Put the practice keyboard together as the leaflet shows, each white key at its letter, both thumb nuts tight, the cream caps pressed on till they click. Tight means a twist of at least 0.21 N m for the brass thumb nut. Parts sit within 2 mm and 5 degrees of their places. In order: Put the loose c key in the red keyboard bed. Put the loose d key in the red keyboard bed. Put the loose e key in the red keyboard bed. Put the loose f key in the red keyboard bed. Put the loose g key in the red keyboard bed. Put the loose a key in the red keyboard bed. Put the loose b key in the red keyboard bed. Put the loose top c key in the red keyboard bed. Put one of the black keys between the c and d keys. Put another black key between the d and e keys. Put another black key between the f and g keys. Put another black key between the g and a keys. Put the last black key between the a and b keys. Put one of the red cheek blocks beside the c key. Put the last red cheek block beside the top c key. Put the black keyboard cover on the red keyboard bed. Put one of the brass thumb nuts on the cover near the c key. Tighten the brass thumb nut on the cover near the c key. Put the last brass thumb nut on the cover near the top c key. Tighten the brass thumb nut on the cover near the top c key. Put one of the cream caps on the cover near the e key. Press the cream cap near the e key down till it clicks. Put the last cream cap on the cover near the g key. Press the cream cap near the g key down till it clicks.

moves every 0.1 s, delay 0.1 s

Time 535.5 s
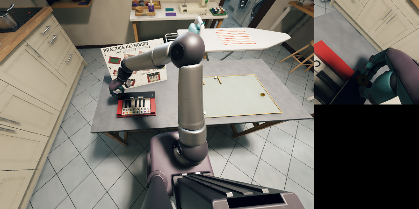C560 R434647357500600499401500489018t512528624i523562625m506560623r490543556l478542551e520544319 E496560

R500500497500552500500t507518495m500499500
R499500497500549500500t508517495
R499500497500545500500i499495498e459486445
R498500497500540500500t508516496
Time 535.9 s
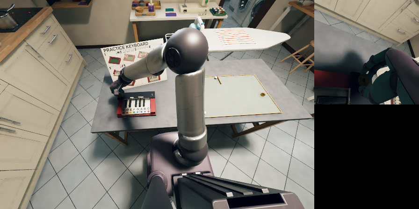C560 R435647357500600498408501540018t512529624i523563625m506560624r490543556l478542551e513538307 E496560

R498500497501537500500e455498445
R498500497501536500500t508519494i499493498m500497499
R498500497501537500500e450510441
R498500497501538500500t509520494
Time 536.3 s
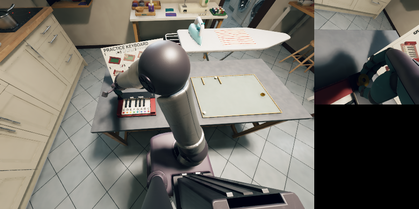C560 R435647357500600498434501576018t512529624i523563624m506561624r490543556l478542551e499536290 E496560

R498500498501542499500i499492498m500496499e447524440
R497500498501547499500
R497500499501551499500
R497500499501554499500
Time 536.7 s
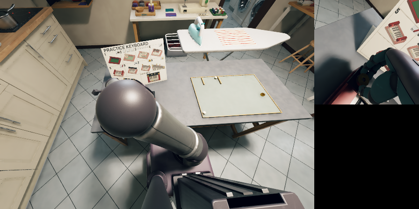C559 R435647357499600498475502597018t513530623i523563625m506561624r490543556l478542551e482542272 E496560

R497500499501555499500t509518495
R497500499501555499500
R497500500500555499500
R497500500500555499500t508516495i499493498m500497498
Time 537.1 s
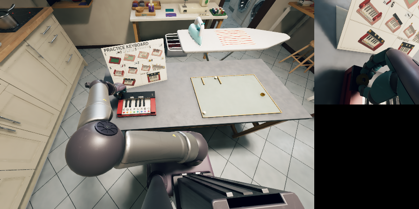C559 R436647357499600499535502594018t513529624i523564625m506561624r490543556l478542551e467557260 E496560

R497500500500555499500
R498500500500555499500t508515496
R498500501500555500500
R499500501499556500500t508516495i498490497m500494498
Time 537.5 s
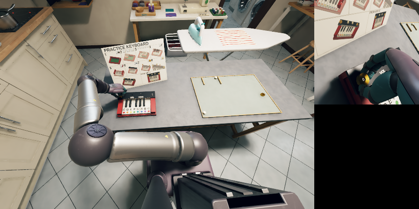C559 R435647356500600499583501555018t513530623i523565625m506562624r490543556l478542551e457570266 E496560

R499500502499556500500e490532553
R500500502499555499500
R500500501499550499500i499488497
R501500501499542499500
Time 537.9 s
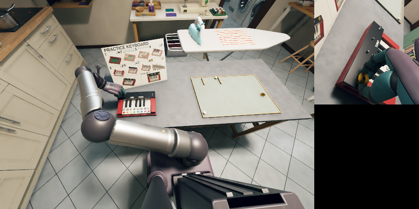C559 R435647356499600499600501496018t515531623i523566625m505562624r490543556l478542551e454580281 E496560

R501500501499530500500t505516495
hold
hold
Rt504515495m500495498
